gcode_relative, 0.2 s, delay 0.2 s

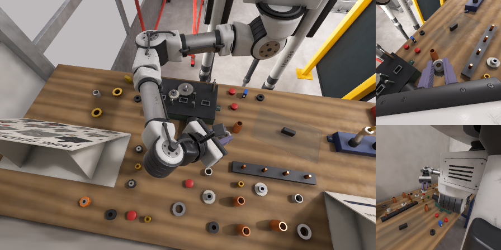R 565 -92 144, -56 61 -56, 74 67 0, 20. Base. Camera 778 -166 609, -44 -7 -90, -16 99 0

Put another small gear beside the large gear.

G91 G1 X0.0 Y0.0 Z0.0 A0.0 B0.0 C0.0 S11.0
M100 (base) -36.3 -31.0 0.0
